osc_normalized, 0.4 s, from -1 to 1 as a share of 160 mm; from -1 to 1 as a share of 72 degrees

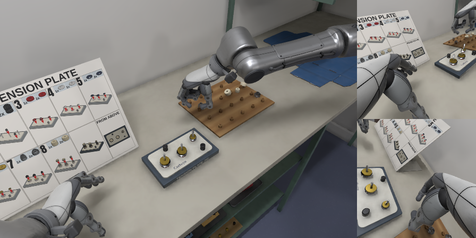R 597 -258 108, -4 2 -100, 85 53 -2, 14, tips 16 29 122, 18 72 124, 7 47 80, -11 43 71. L 532 127 78, -6 -45 -89, -91 40 -15, 104, tips 9 10 133, 25 -112 135, 6 -113 135, -11 -113 131. Base. Camera 189 160 601, 56 -47 -68, -67 -74 -4

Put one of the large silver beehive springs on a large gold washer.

[0.234, -0.342, -0.006, -0.012, -0.020, -0.127, 0.74, 0.000, 0.000, 0.000, 0.000, 0.000, 0.000, 0.000, 0.000, 0.000, 0.000, 0.000, 0.000, 0.000, 0.000, 0.000, 0.000, 0.000, 0.000, -1.00, 0.000, 0.000, 0.000, 0.000, 0.000, 0.000, 0.000, 0.000, 0.000, 0.000, 0.000, 0.000, 0.000, 0.000, 0.000]
